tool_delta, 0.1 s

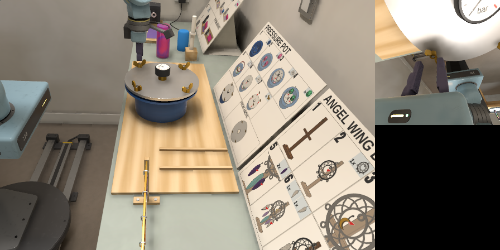R -118 387 848, 0 100 0, 4 0 -100, 30. Base. Camera 549, 5 60 79, 100 -8 0

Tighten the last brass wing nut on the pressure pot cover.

R500500507500500496500 B500500500
